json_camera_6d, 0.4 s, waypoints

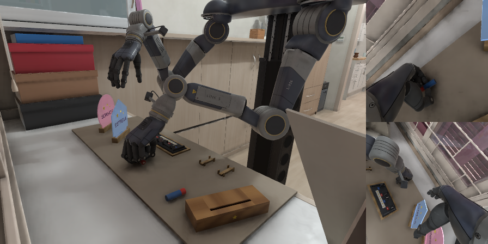R -180 -139 758, -2 95 32, -33 30 -90, 96, tips 15 -12 123, 21 106 124, 4 106 125, -13 107 122, -28 104 102. L -124 118 637, -1 95 32, 78 -19 60, 6, tips 17 -30 106, 18 -60 108, 6 -44 75, -10 -40 66, -21 -39 60. Base. Camera 328, 2 -95 -32
{"right": {"position": [-0.180, -0.139, 0.758], "rotation": [0.944, 0.123, -0.306, -0.330, 0.297, -0.896], "gripper": 0.096, "thumb": [0.015, -0.012, 0.123], "index": [0.021, 0.106, 0.124], "middle": [0.004, 0.106, 0.125], "ring": [-0.013, 0.107, 0.122], "little": [-0.028, 0.104, 0.102]}, "left": {"position": [-0.124, 0.118, 0.637], "rotation": [-0.630, -0.257, 0.733, 0.777, -0.193, 0.600], "gripper": 0.006, "thumb": [0.017, -0.030, 0.106], "index": [0.018, -0.060, 0.108], "middle": [0.006, -0.044, 0.075], "ring": [-0.010, -0.040, 0.066], "little": [-0.021, -0.039, 0.060]}, "base": [0.000, 0.000, 0.000]}

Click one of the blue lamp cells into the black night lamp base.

{"right": {"position": [-0.180, -0.138, 0.758], "rotation": [0.944, 0.123, -0.306, -0.330, 0.297, -0.896], "gripper": 0.096, "thumb": [0.015, -0.012, 0.123], "index": [0.021, 0.106, 0.124], "middle": [0.004, 0.106, 0.125], "ring": [-0.013, 0.107, 0.122], "little": [-0.028, 0.104, 0.102]}, "left": {"position": [-0.124, 0.118, 0.637], "rotation": [-0.629, -0.258, 0.734, 0.778, -0.192, 0.599], "gripper": 0.001, "thumb": [0.018, -0.032, 0.106], "index": [0.019, -0.056, 0.107], "middle": [0.006, -0.044, 0.074], "ring": [-0.010, -0.040, 0.066], "little": [-0.021, -0.039, 0.060]}, "base": [0.000, 0.000, 0.000]}
